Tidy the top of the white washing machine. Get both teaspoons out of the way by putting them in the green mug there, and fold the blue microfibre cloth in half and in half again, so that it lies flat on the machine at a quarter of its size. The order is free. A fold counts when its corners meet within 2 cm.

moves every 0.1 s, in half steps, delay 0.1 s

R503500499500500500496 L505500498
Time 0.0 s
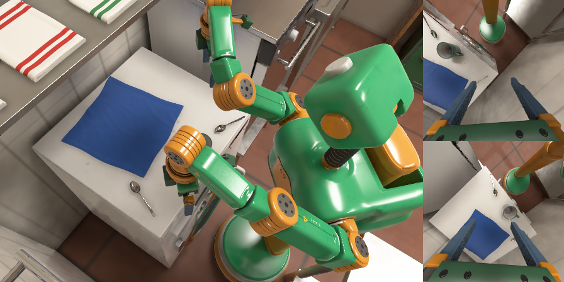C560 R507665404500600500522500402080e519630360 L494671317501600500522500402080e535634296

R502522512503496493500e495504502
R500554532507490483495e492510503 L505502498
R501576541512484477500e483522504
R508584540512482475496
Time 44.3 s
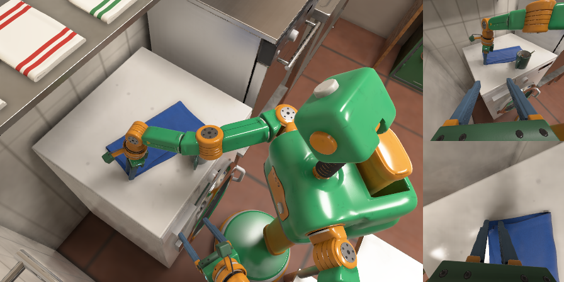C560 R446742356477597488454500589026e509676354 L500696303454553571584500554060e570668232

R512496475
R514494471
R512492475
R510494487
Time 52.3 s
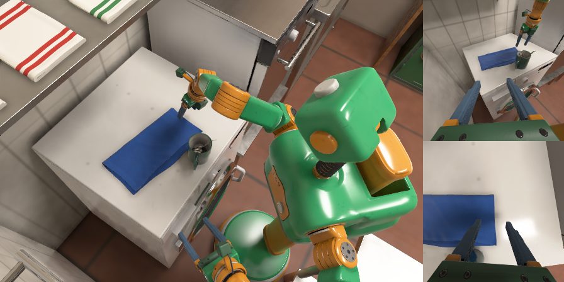C560 R490729412477596515573507568056e519642363 L500696303454553571584500554060e570668232

R497524501506504507500
R494546500510506513491
R496554500511506511500
R498550499510504508500e478538491
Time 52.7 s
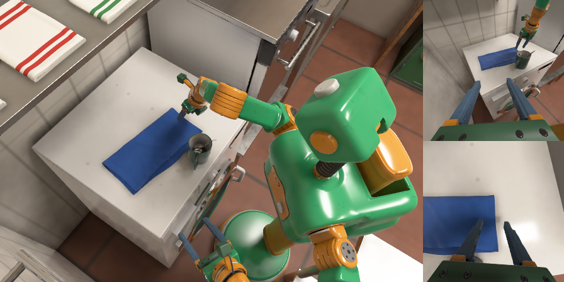C560 R489736412473594520575507566047e517644364 L500696304454553571584500554060e570668232

R500542500507502505500
R502534501
R502520501
hold
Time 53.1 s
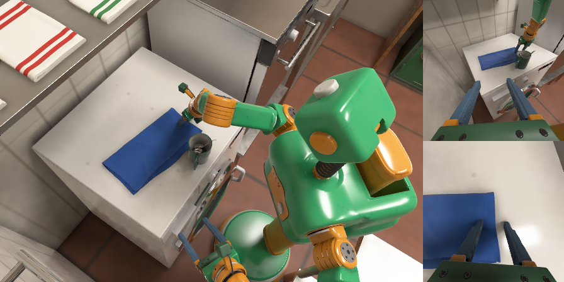C560 R489744412470592524575507565047e513652363 L501696303454553571584500554060e570668232

hold
hold
hold
R495506496501500498484
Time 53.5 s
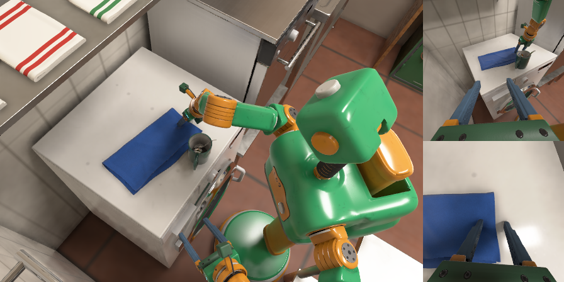C560 R489744412470592524575508565047e513652363 L501696303454553571584500554060e570668232

R488506491501500498468
R487506490
R490506492501500498491
R487506490498500499492e498506488
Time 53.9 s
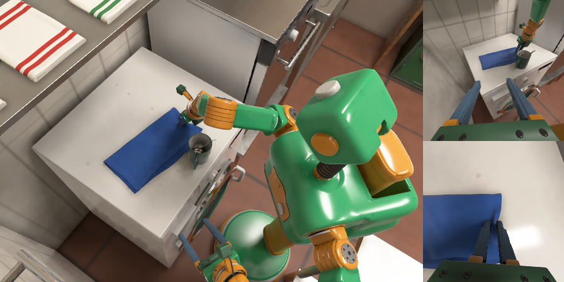C560 R486743410470592525576507565009e513651361 L501696303454553571584500554060e570668232

R487506490e499506491
Re500504496
hold
hold
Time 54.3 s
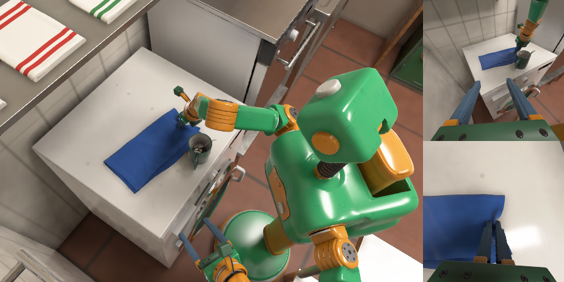C560 R485743408470592525576507565006e514652360 L501696303454553571584500554060e570668232

hold
R489470489497496492500e514480493
R480432479497492486500e527470474
R476414475498492484500e528478464
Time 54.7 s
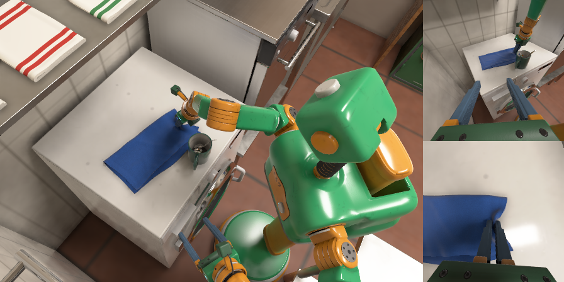C560 R482737406474594522574505567006e516648357 L500696304454553571584500554060e570668232

R478412470496492483500
R472418463493492486500
R464426455492490488500
R458438449493488491500
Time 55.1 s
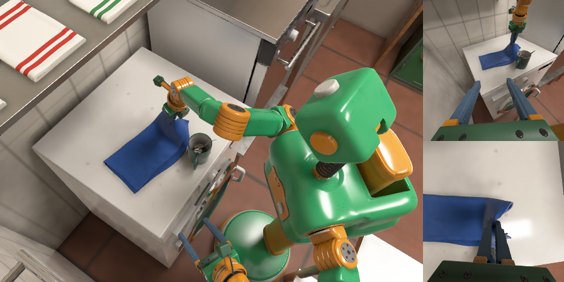C560 R475719398483597516569500572006e520647352 L500696303454553571584500554060e570668232

R452448442493486491500
R445456437494484493500
R447464438494484498500
R469480460497490501500
